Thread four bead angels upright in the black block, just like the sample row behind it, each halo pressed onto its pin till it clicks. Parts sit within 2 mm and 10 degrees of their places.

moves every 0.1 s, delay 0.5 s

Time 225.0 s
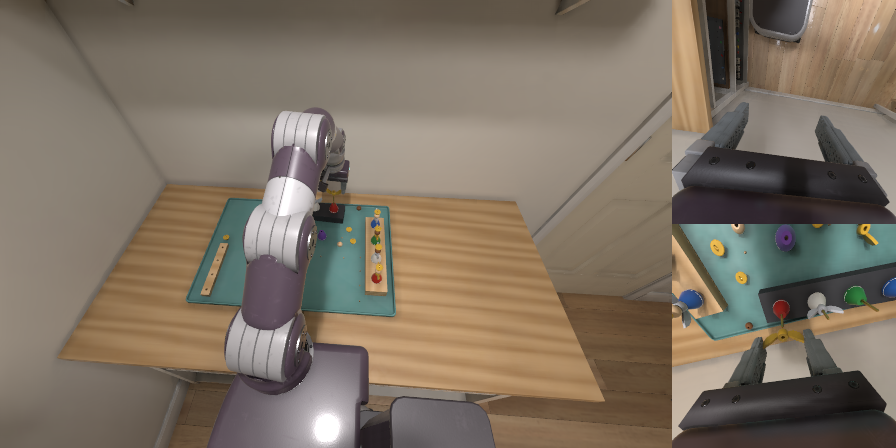C552 R498666414502598521401500513053e486570346 L384634217500600500493500400094e440542196 E414552

R499501498
R499502498
R500503499
R500503499
R500503499
R500503499
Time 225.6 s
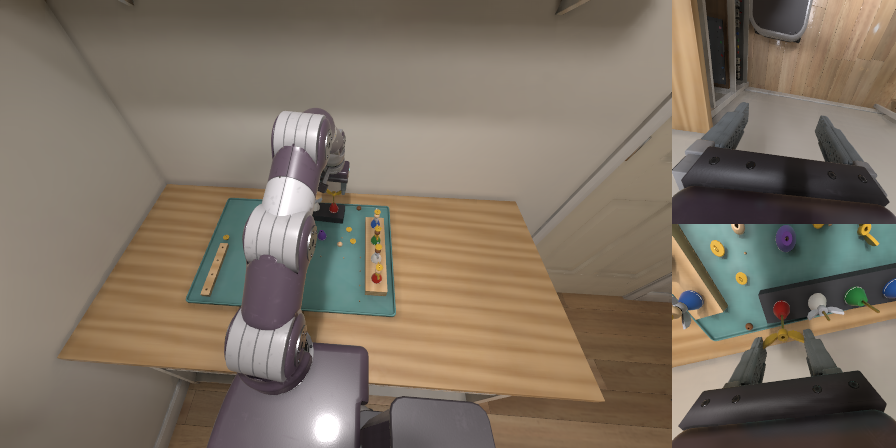C552 R498667414502598521401500513053e486570346 L384634217500600500493500400094e440542196 E414552

R500503499
R500504499
R500504499
R500504500
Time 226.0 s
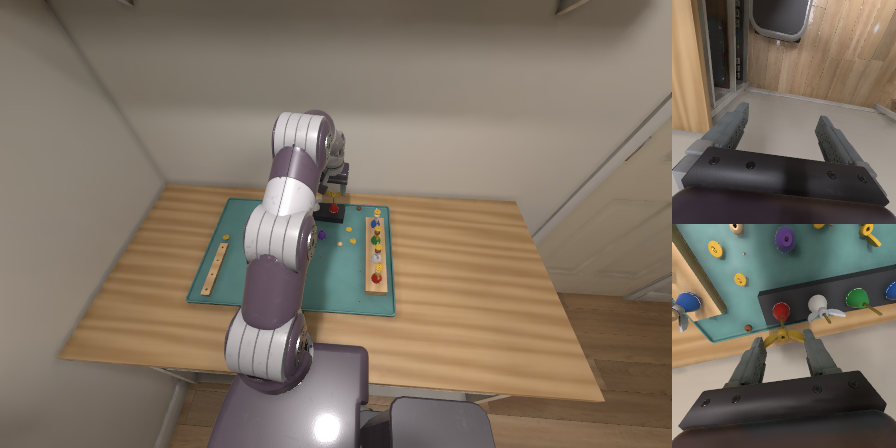C552 R498669414502598521401500513053e486571347 L384634217500600500493500400094e440542196 E414552

R499504500
R499505499
R500505498
R501505499
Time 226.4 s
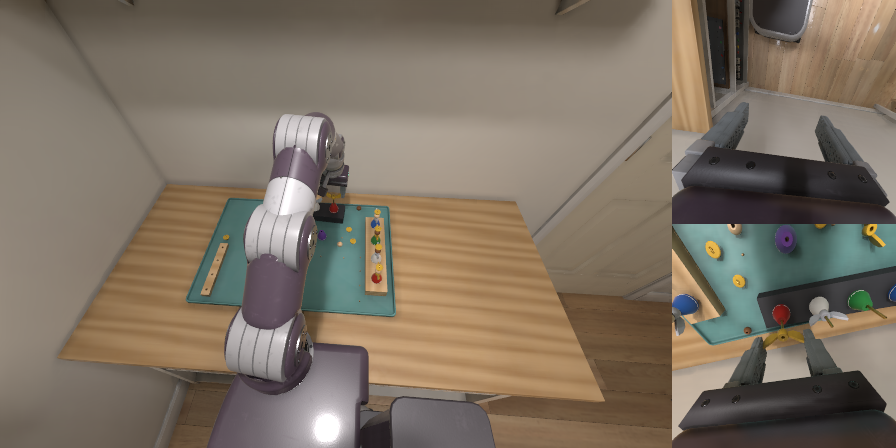C552 R498671414502598521401500513053e487573348 L384634217500600500493500400094e440542196 E414552

R501504499
R501504499
R500504498
R500504498
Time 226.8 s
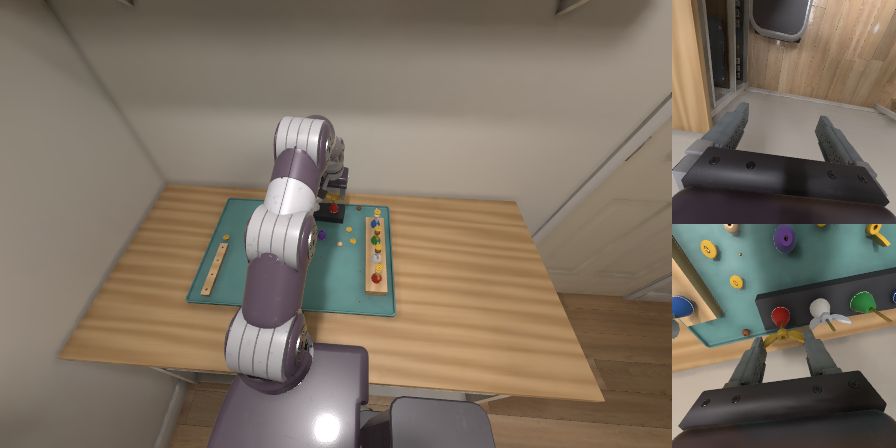C552 R498674414502598521401500513053e487574348 L384634217500600500493500400094e440542196 E414552

R500504498
R500503499
R500502500
R500501500
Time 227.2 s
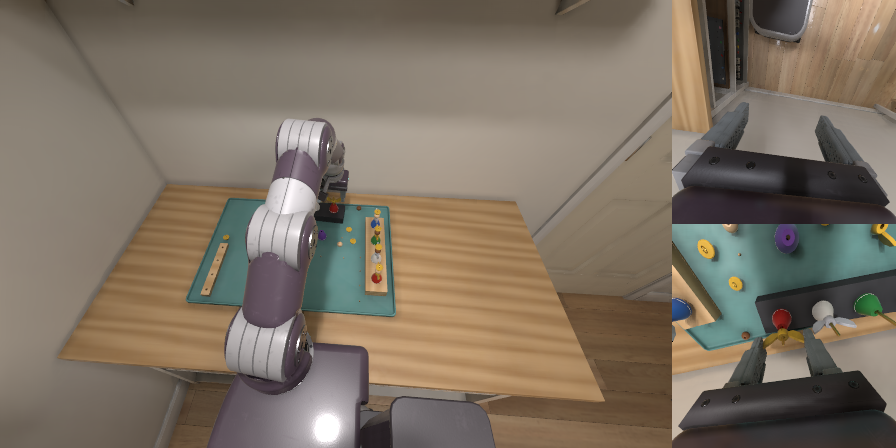C552 R498676414502598521401500513053e487576349 L384634217500600500493500400094e440542196 E414552

R500500499
hold
hold
hold
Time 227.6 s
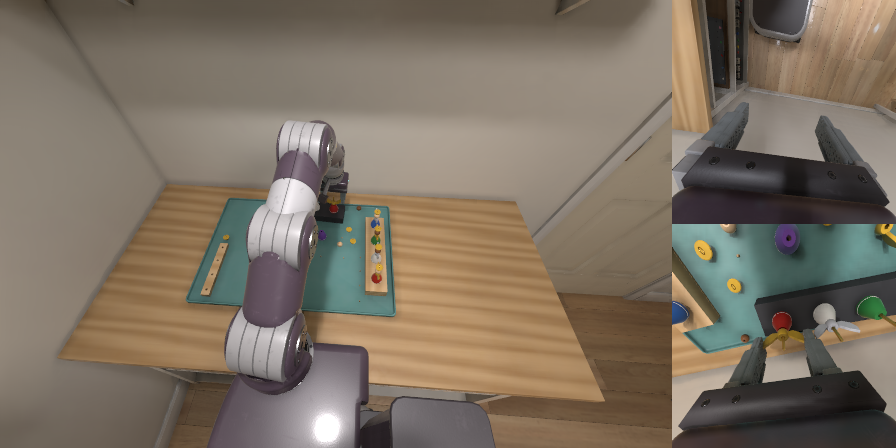C552 R498678414502598521401500513053e487577350 L384634217500600500493500400094e440542196 E414552

R501499499501500500505
hold
hold
hold
hold
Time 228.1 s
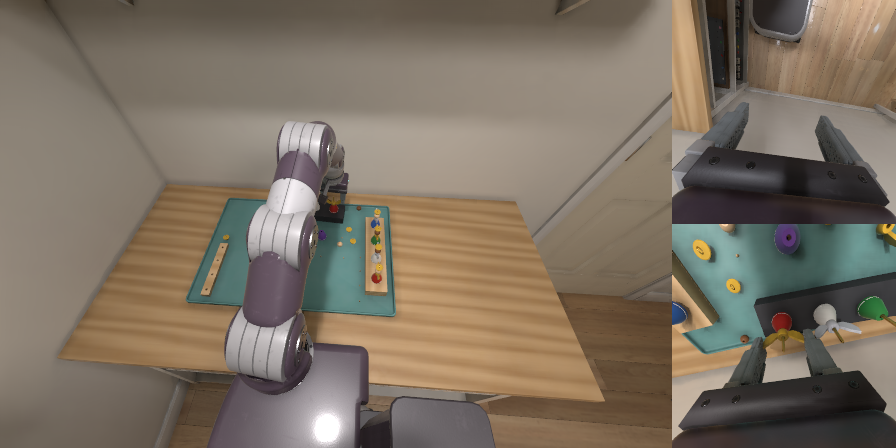C552 R498678414502598521401500513053e487577350 L384634217500600500493500400094e440542196 E414552

hold
R500496499
R499491499
R500487498
R500484498
R499481499
R497479498499501500504
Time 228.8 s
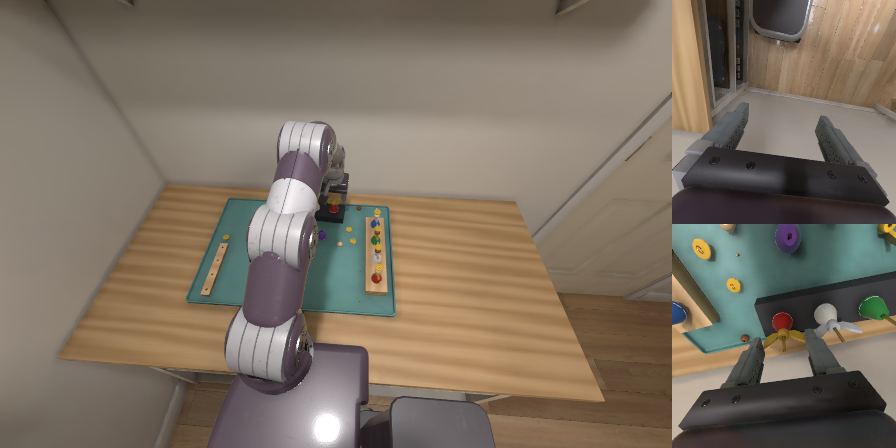C552 R498678414502598521401499513058e487576349 L384634217500600500493500400094e440542196 E414552

R490480496499505500500
R483485493500509500500
R479492491500512500500
R477498489500515500500
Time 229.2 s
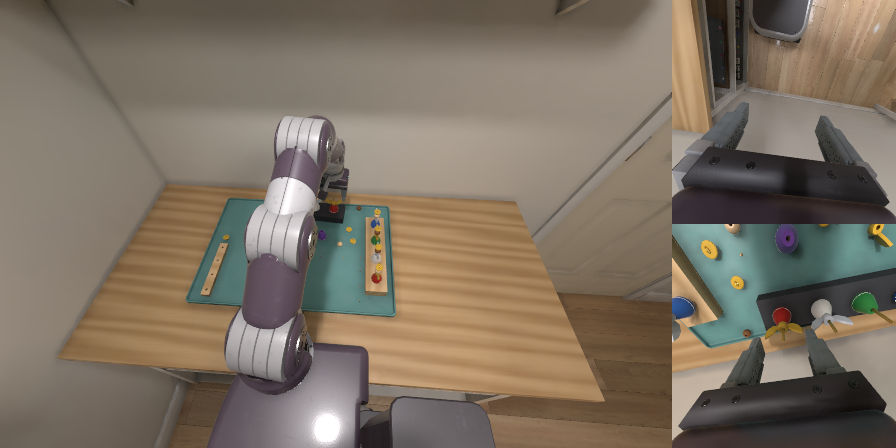C552 R498671414502598522401499513058e487572347 L384634217500600500493500400094e440542196 E414552

R478501488500516500500
R480503489499515500505
R480503490499515500500
R480502489500516500500
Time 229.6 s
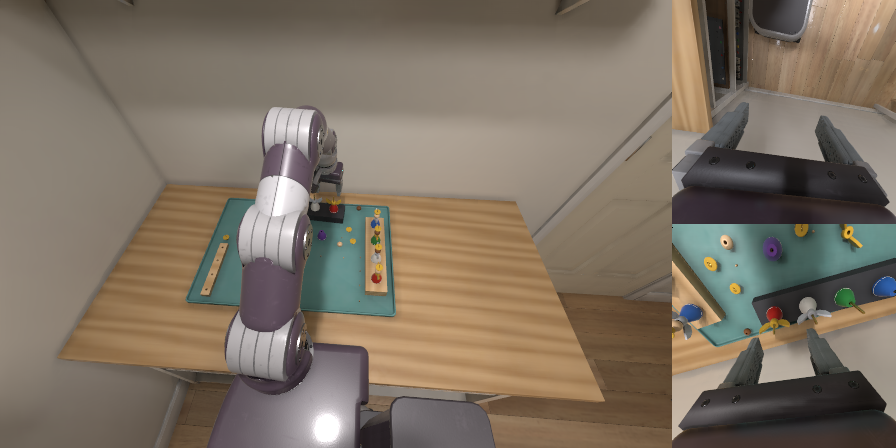C552 R491665411505598521403500526062e482567344 L384634217500600500493500400094e440542196 E414552

R480502489500516500500
R481501489500516501505
R481501490500516501497
R480503490499515500500
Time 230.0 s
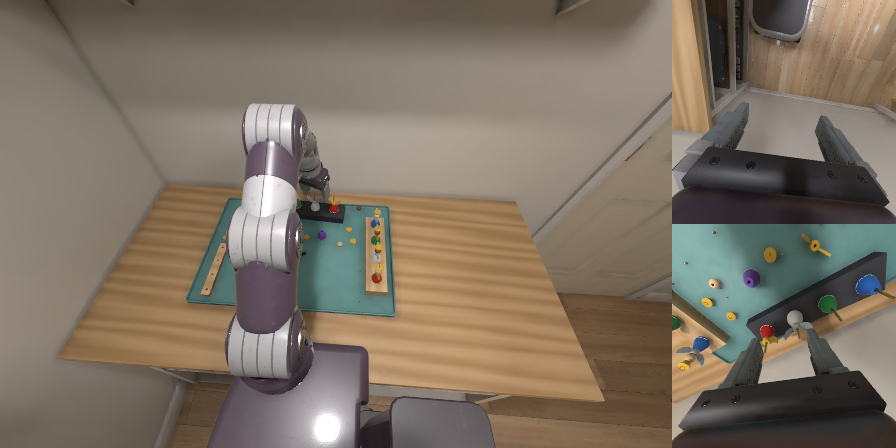C552 R482666407510598518413500548062e475565343 L384634217500600500493500400094e440542196 E414552

R479505490499515500500
R479506490500515500500
R480511489500515501500
R483516489500514501500
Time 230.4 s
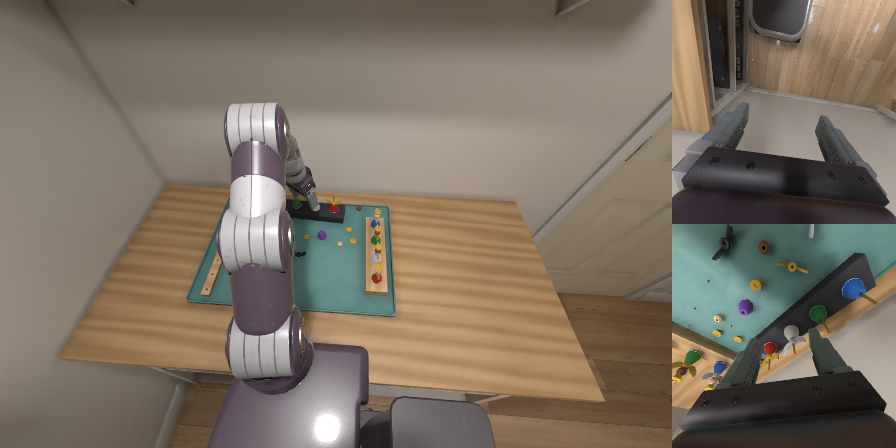C552 R473667402514598515427500569064e469564342 L384634217500600500493500400094e440542196 E414552

R488520493500511500500
R493522496500507500500
R496520498500503501500
R498518498
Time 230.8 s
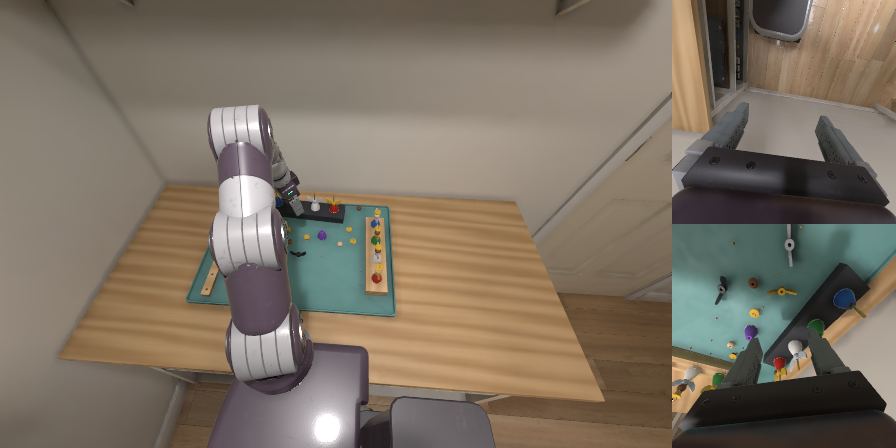C552 R464671398518598511446500584064e463566343 L384634217500600500493500400094e440542196 E414552

R500515498
R501512499
R501509499
R500506499
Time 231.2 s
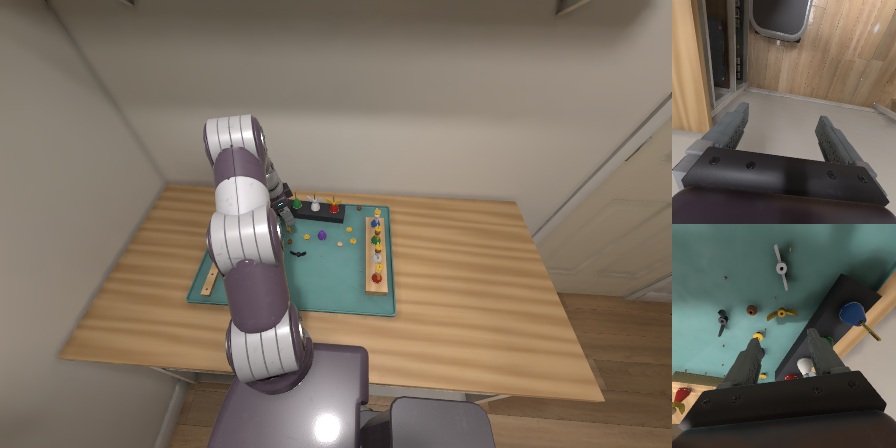C552 R460681396519598508456501590064e459573346 L384634217500600500493500400094e440542196 E414552

R500503499
hold
hold
hold
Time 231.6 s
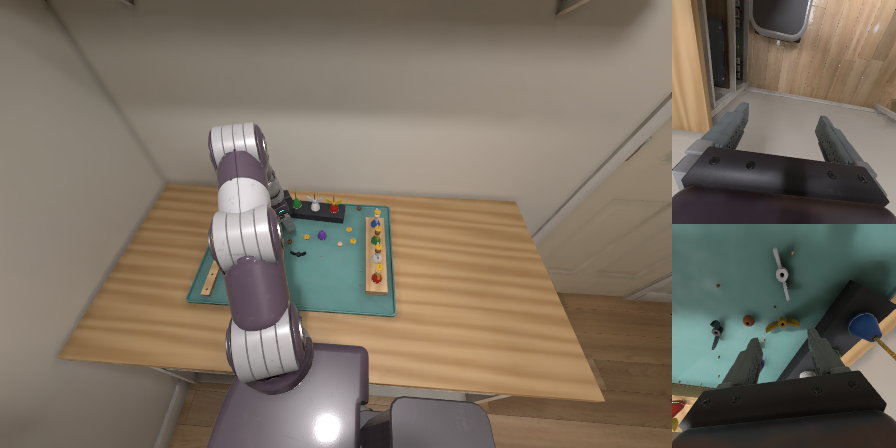C552 R459687396518598508456501590064e459577348 L384634217500600500493500400094e440542196 E414552

hold
R501501499500501500497
R502504499
R502507500
R502508500
R502508499
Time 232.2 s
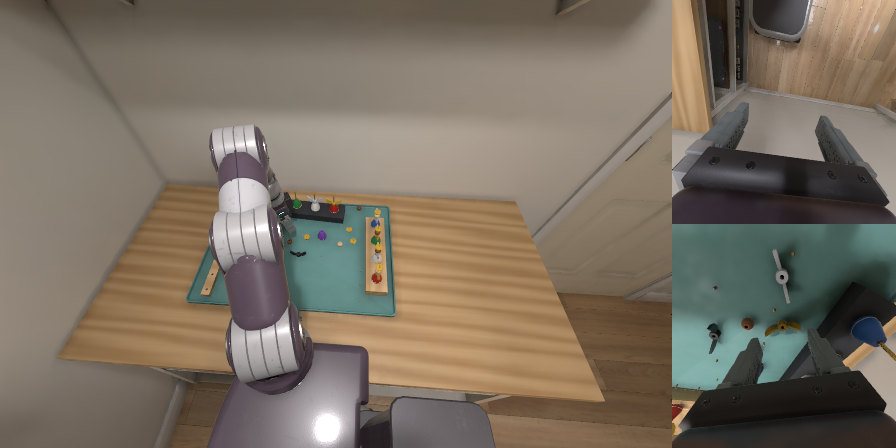C552 R459688396518598508456500590064e459578348 L384634217500600500493500400094e440542196 E414552

R501507499
R500506499
R500504499
hold
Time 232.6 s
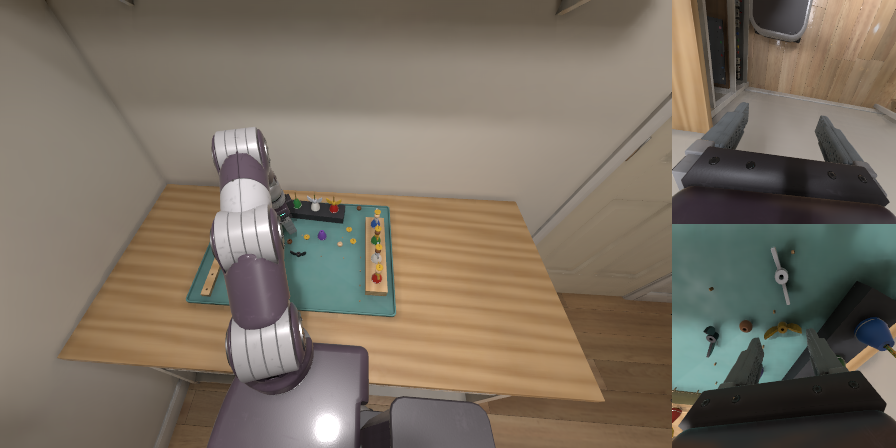C552 R460691396518598508457501590061e459580349 L384634217500600500493500400094e440542196 E414552

hold
R501499499500499500497
hold
R500499499500500500497
